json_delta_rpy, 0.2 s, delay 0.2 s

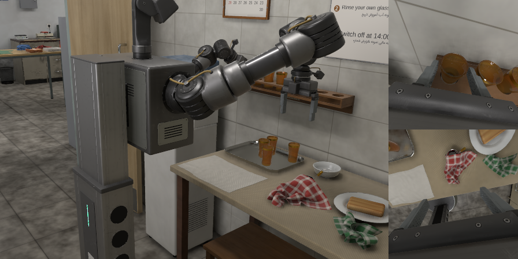R 479 -326 337, 0 0 -100, 0 -100 0, 110. L 857 272 384, 85 -1 -53, -1 -100 0, 62. Base. Camera -636 -1086 689, 61 73 -31, 77 -64 2

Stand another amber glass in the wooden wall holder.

{"left": {"position": {"x": -19.7, "y": 0.3, "z": 5.5}}}
